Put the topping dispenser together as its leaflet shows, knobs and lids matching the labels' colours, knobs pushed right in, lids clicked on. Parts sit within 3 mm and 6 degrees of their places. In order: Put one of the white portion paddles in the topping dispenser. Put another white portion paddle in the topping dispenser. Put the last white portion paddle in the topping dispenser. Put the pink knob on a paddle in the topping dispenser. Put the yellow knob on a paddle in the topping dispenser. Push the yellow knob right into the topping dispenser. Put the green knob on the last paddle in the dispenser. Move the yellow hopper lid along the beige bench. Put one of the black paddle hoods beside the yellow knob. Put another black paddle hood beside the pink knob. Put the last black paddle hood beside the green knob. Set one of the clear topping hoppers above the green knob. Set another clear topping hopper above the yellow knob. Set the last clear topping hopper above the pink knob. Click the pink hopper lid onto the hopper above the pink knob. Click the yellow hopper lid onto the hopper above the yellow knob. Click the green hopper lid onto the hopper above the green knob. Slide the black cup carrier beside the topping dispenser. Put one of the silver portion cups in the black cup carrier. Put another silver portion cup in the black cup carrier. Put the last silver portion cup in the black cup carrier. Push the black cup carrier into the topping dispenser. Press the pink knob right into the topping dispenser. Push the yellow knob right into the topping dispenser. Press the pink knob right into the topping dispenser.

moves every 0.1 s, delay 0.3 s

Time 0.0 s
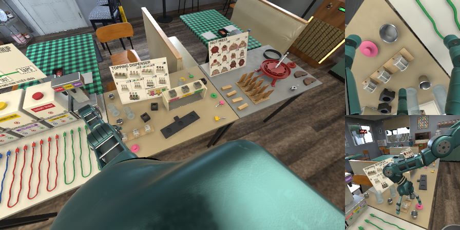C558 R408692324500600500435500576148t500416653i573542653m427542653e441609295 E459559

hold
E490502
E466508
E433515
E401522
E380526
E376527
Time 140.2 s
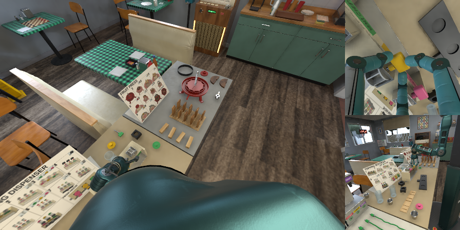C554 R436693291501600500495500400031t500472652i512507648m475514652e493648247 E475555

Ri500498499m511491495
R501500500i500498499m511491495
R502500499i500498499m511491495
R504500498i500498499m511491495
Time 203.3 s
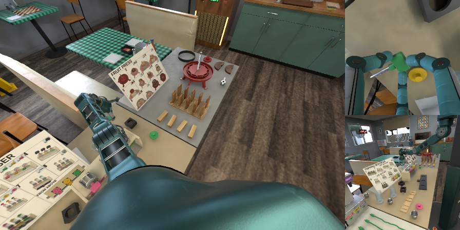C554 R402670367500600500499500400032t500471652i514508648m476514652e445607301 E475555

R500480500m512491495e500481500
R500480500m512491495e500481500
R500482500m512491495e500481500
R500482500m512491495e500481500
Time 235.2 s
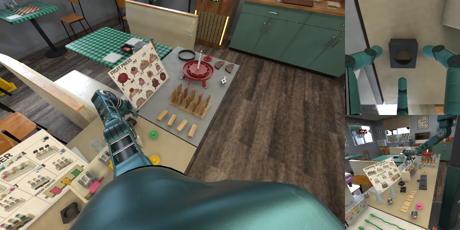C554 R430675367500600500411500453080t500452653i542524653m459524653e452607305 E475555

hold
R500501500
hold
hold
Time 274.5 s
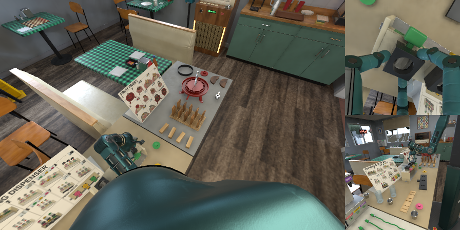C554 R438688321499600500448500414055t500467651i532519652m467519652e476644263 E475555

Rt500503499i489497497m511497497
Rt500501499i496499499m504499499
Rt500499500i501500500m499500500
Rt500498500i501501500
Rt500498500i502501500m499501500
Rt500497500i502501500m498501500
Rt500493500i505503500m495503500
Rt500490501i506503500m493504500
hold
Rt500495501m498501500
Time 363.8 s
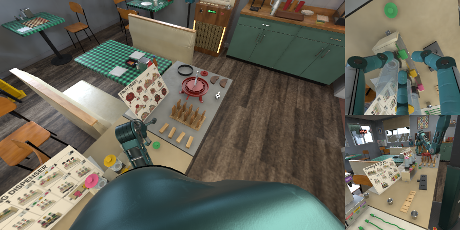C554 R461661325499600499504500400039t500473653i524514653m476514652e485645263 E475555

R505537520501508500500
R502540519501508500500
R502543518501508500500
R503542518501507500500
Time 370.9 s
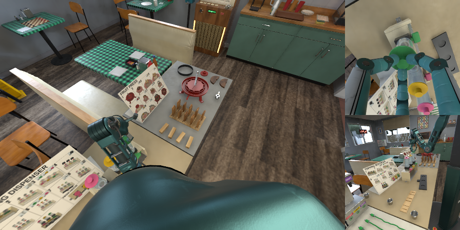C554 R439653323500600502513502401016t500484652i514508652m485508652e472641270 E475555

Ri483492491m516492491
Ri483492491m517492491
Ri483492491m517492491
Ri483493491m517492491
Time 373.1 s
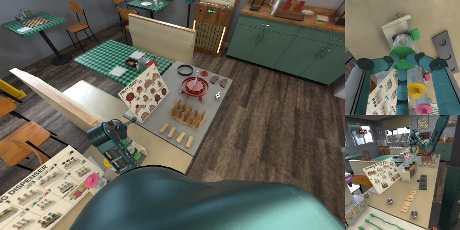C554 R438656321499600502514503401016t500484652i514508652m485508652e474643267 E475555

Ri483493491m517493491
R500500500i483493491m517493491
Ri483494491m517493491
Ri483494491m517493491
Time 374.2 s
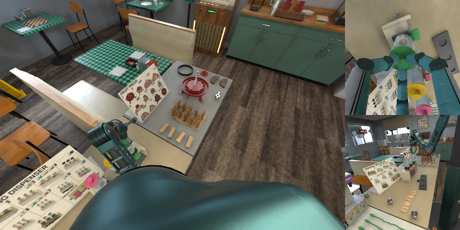C554 R438656321499600503514503401016t500484652i514508652m485508652e475643267 E475555

R501506500i483494492m517494492
R501507500i483494492m517494492
Ri483495492m517494492
R501508500i483495492m517494492
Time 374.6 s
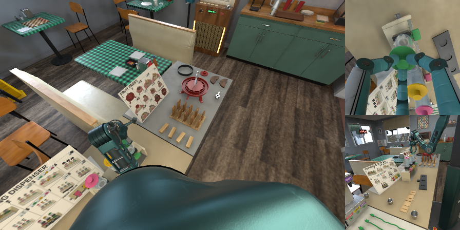C554 R438657321499600503514503401016t500484652i514508652m485508652e475643267 E475555

Ri483495492m517494492
Ri483495492m517494492
Ri483495492m517494492
Rt500513494i483495492m517494492
Ri483495492m517494492
Ri483495492m517494492
R501507500i483495492m517494492
Ri483495492m517494492
R501506500i483495493m517494492
R501504500i483495493m517494492
R501503500i483495492m517494492
R501501500i483495492m517494492
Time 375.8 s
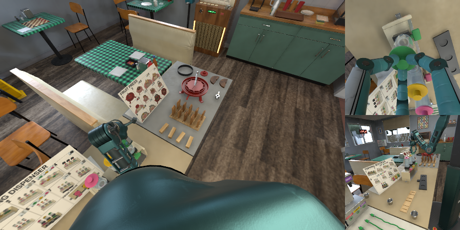C554 R438657322498600503514503401016t500484651i514508652m485508652e475643267 E475555

R501499500i483495492m517494492
R501498500i483495492m518494491
R500497500i483495492m518494491
R500497500i482495491m518494491
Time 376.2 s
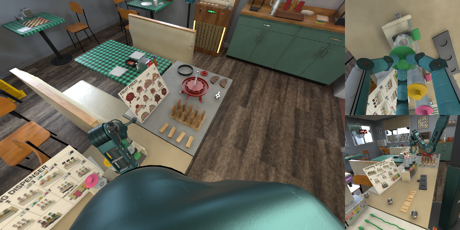C554 R438656321499600503514503401016t500484652i514508652m485508652e475643267 E475555

R499497499i482495491m518494491
Ri482495491m518494491
Ri482495491m518494491
Ri482495491m518494491
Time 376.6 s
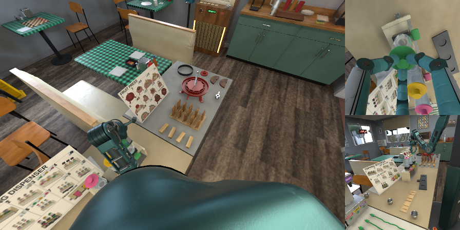C554 R438655321499600502514503401016t500484652i514508652m485508652e474643267 E475555

Ri482495491m518494491
Ri482495491m518494491
Ri482495491m518494491
Ri482495491m518494491
Ri482495491m518494491
R500501500i482495491m518494491
R500502500i482495491m518494491
R500502501i482495491m518494491
R501502501i482495491m518494491
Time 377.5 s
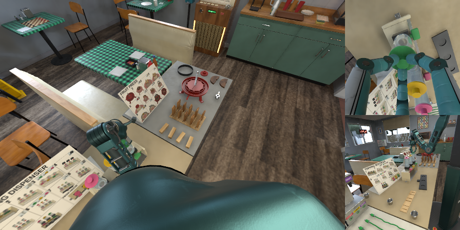C554 R438655321499600503514503401016t500484652i514508652m485508652e474642267 E475555

R501502500i482495491m518494491
R500502500i482495491m518494491
Rt500512494i482495491m518494491
R500502500i482495491m518494491
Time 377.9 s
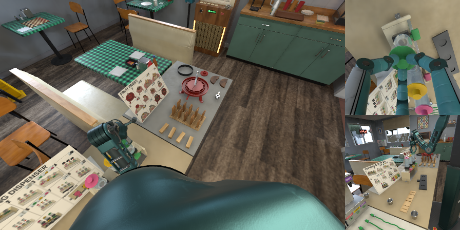C554 R438656321499600502514503401016t500484652i514508652m485508652e475643267 E475555

Ri482495491m518494491
R500502500i482495491m518494491
Ri482495491m518494491
Ri482495491m518494491
Rt500509496i487496494m514496494
Rt500503499i495499498m505498498
Rt500499500i501500500m499500500
Rt500499500m499501500
Rt500498500i501501500m498501500
Rt500498500i502501500m498501500
Rt500494500i506503500m495503500
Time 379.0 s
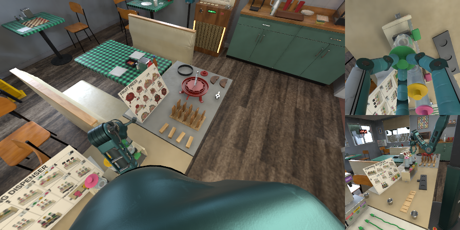C554 R438656321499600503514503401018t500483652i515509652m485509652e475643267 E475555

Rt500493500i508504500m495503500
Ri508505500
Ri507504500
Ri502501500
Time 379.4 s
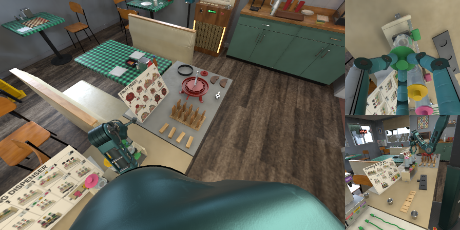C554 R438657321499600503514503401023t500480652i517510652m482510652e475643266 E475555

hold
Ri498499500
hold
hold
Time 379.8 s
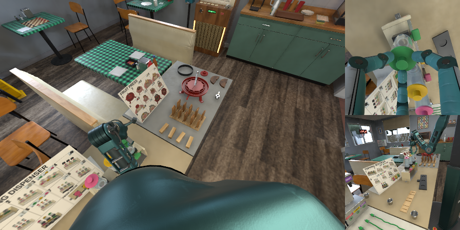C554 R438657321499600502514503401035t500474652i523513652m478513652e475643266 E475555

R500499500
R500497500
R500494501
R499492501
R500490499
R500489498
R500489499
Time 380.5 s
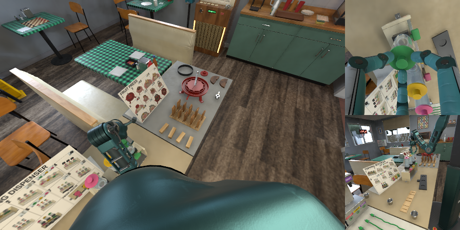C554 R438655321499600503514503401035t500474652i523513652m478513652e474642268 E475555

R501490500
R501493501
R500496501
R500498500
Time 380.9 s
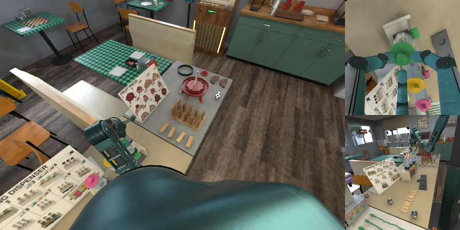C554 R438651321499600503514503401035t500474652i523513652m478513652e472641269 E475555

hold
hold
B499500500
B492500500
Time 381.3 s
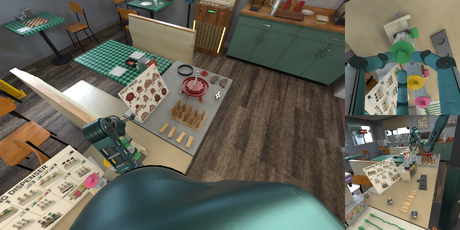C554 R438649321499600503514503401035t500474652i523513652m478513652e471641270 E475555

R500500500 B478500500
B463500500
R503497494501500500500 B451500500
B444500500
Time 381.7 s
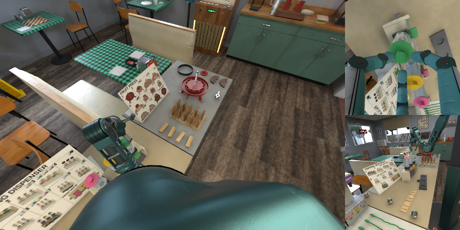C554 R438649320499600502514502401035t500474652i523513652m478513652e471641270 E475555

B443500500
B447500500
B456500500
B469500500
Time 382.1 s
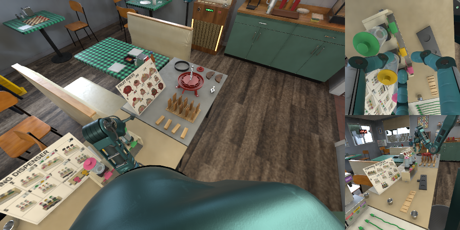C554 R438649321499600503514503401035t500474652i523513652m478513652e469641274 E475555

B484500500
B496500503
B501500511
B501500522
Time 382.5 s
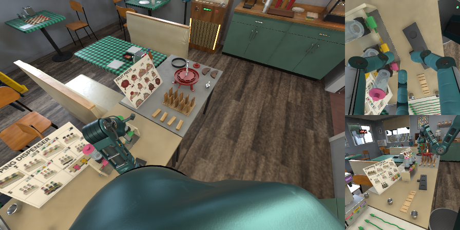C554 R438649321499600503514503401035t500474652i523513652m478513652e470641272 E475555

R499500500 B500500532
B500500541
R500499497 B500500549
R499500499 B500500557
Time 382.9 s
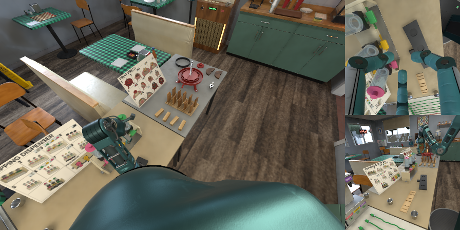C554 R438649320500600502514502401035t500474652i523513652m478513652e472641269 E475555

B500500564
B500500570
B500500575
B500500579
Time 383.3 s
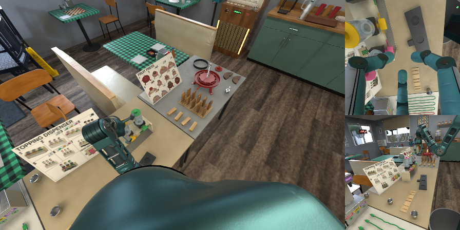C554 R438649321499600503514503401035t500474652i523513652m478513652e472641271 E475555

R500499498 B500500580
B500500581
R500500500 B500500581
B500500581
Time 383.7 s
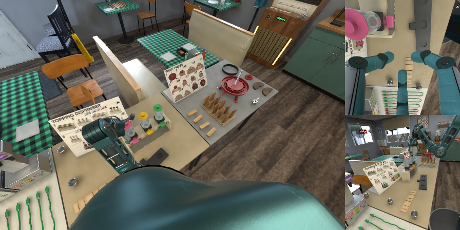C554 R438649321500600503514503401035t500474652i523513652m478513652e471641270 E475555

B500500578
B500500574
B500500568
B500500562
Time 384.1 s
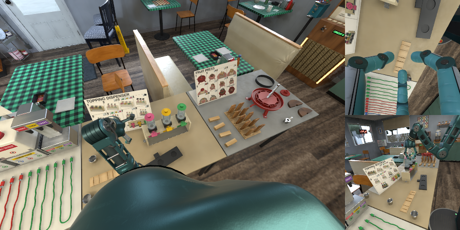C554 R438649321500600503514503401035t500474652i523513652m478513652e472641271 E475555

B500500554
B500500546
R501500501 B500500538
B500500529
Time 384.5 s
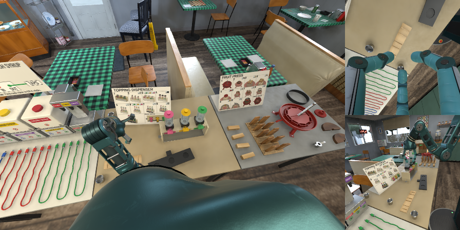C554 R438649321500600503514503401035t500474652i523513652m478513652e472641271 E475555

B500500518
B500500508
R501500501
hold
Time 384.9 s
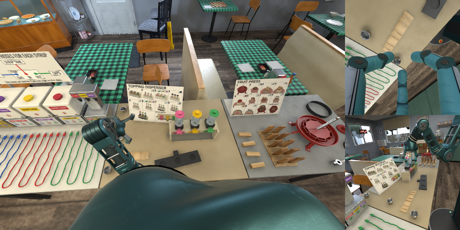C554 R438649321500600503514503401035t500474652i523513652m478513652e471641270 E475555

hold
hold
hold
R501504500500502500500
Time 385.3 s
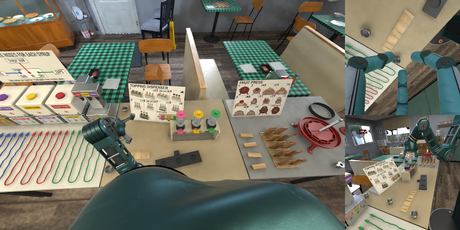C554 R438649321500600503514503401035t500474652i523513652m478513652e471641270 E475555

R504510500500505500500m499501500
R508518500501510501500
R511525500501514501500t500499500
R513529500501517502500
R514531500501518502500i501501500
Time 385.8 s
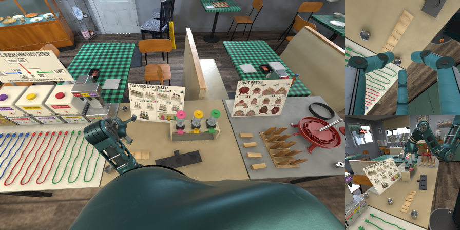C554 R439652321499600503509503400035t500474652i523513652m478513652e472641269 E475555

R514532501501518502500
R513531503501518501500t500499500m499501500
R513532503501518501500
R514532503501518502500
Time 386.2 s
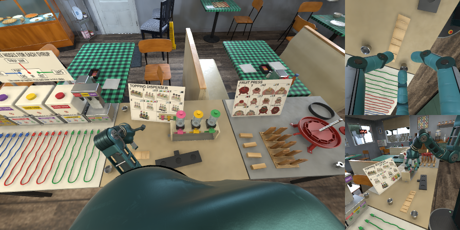C554 R445666321497600505480504402037t500473652i523513652m477513652e481645261 E475555

R512529504501518502500
R511526503501518502500t500499500i501500500
R509521504502518502500
R508518505502518502500m499501500
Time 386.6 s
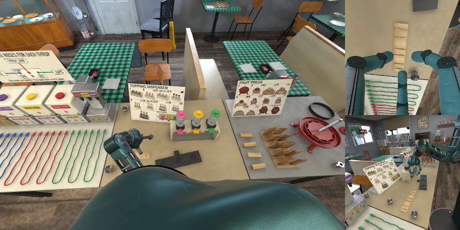C554 R450679323496600506457504410038t500472652i524514652m476514652e484646258 E475555

R508516506502517502500
R509516506502517502500i501501500
R509516506502518503500
R510516507502518503500t500499500
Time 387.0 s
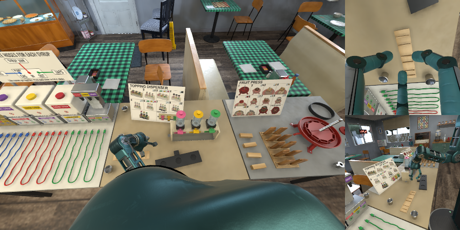C554 R454688325495599509435504424040t500472652i524514652m476514652e486647257 E475555

R510516507502518503500
R509516506502517503500
R509516505502517503500
R509516506502518504500t500499500i501501500m499501500
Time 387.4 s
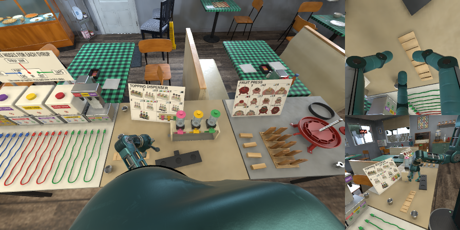C554 R458695328494599514417503444041t500471652i525515652m475514652e486646257 E475555

R509516507502518504500
R509516507502517504500t500499500
R509515505501517504500
R509514503501517504500
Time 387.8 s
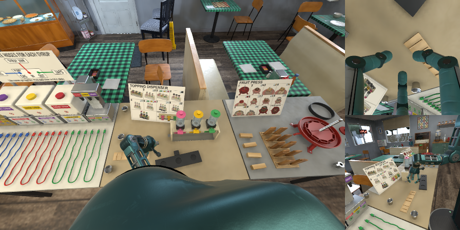C554 R462702331493598519405499469043t500470652i526515652m475515652e486646259 E475555

R509510502501518504500
R510506502501518504500t500499500i501500500m499501500
R510503503501517504500
R510503502501517503500t500499500
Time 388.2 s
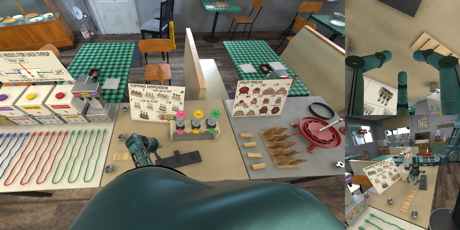C554 R466708332492597522400494494044t500470652i526515652m474515652e485646261 E475555

R510503502501518504500
R510503503501516504500
R507501502501510502500
hold
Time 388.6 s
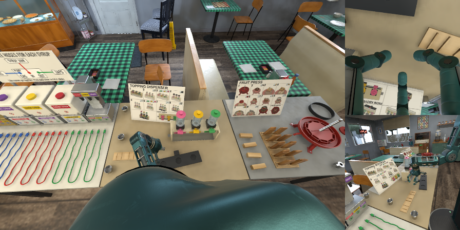C554 R470710334493596526403488520046t500469652i527516652m473516652e486645263 E475555

R500500500
hold
R500500500500501500500
R504502501501507502500
R508503502501514504500t500499500i501501500m499501500
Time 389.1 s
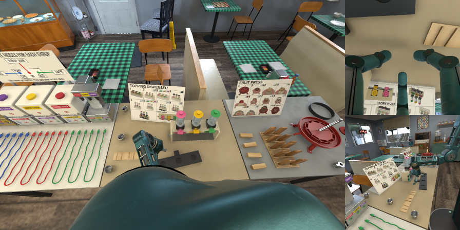C554 R472710335494596528406485532046t500469652i527516652m473516652e486645264 E475555

R510504502501517505500
R510503503501517505500
R510503503502517505500
R510503503502517505500
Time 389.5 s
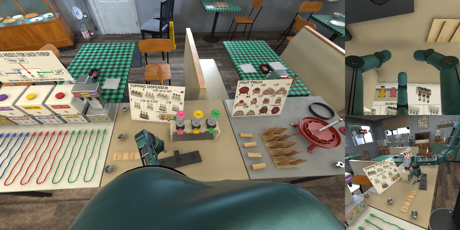C554 R475711335494595530414480547047t500468652i528516652m472516652e487645265 E475555

R510503502501517505500
R510503502501517506500t500499500i501500500
R510503501500517506500
R510503500499517505500
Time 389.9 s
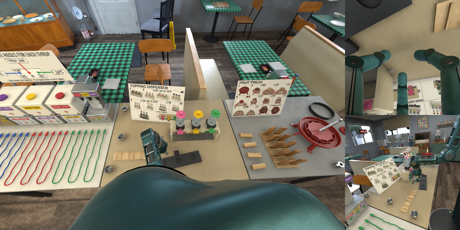C554 R479713336495594534428473564048t500468652i528516652m472516652e488645266 E475555

R509502500498517505500
R510501500498517505500
R510500499498517505500
R510501499498517505500
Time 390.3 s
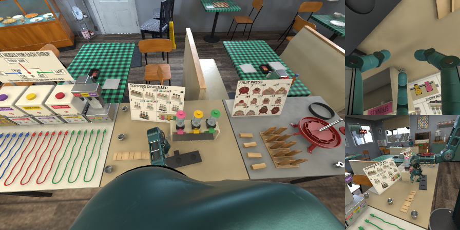C554 R483714337496594534449468580049t500467652i529517652m472516652e490645267 E475555

R510501499498517504500
R511501499498517504500m499501500
R511502499498517504500
R510502499498517504500
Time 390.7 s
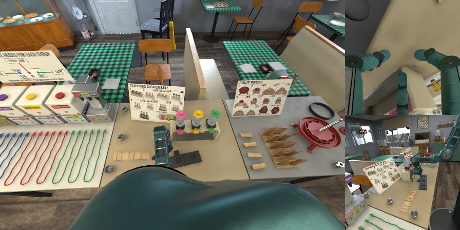C554 R488714336498595532474468591049t500467652i529517652m472516652e492644269 E475555

R510502499498517505500
R511501498498517505500
R511501498497517504500
R511501498496517504500
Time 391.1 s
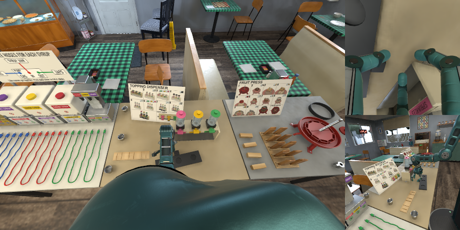C554 R492715336500595530500470595050t500467652i529517652m471517652e494644270 E475555

R511501498496517504500
R510501499496517504500t500499500i501500500
R510502498496517503500
R510502498496517503500
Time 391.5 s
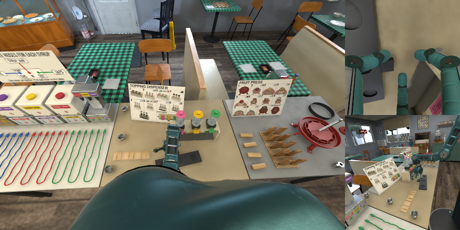C554 R497716335501597525526476593050t500467652i529517652m471517652e496644272 E475555

R509501497496518503500
R509500498496518503500
R510500499496516502500
R509500500497514502500
